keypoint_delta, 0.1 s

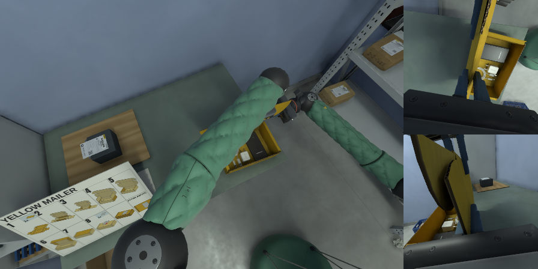R 251 716 390, -94 0 -34, -34 -7 94, 3. L 186 643 356, -2 100 6, 34 6 -94, 12. Base. Camera 1655, -3 92 39, 100 3 0

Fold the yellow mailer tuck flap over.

R501500499498499504501500495 L500505500497499507500500497 B500500500
